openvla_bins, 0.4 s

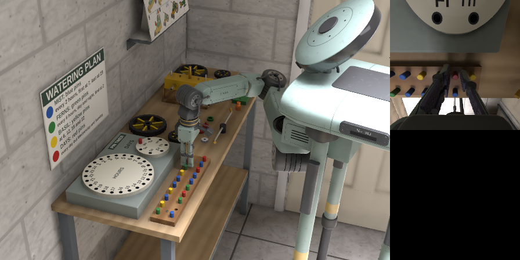R -22 103 1812, -2 86 51, 32 -48 82, 22. Base. Camera 1045, 2 -86 -51

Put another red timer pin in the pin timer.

129 128 128 128 128 128 1 128 128 128
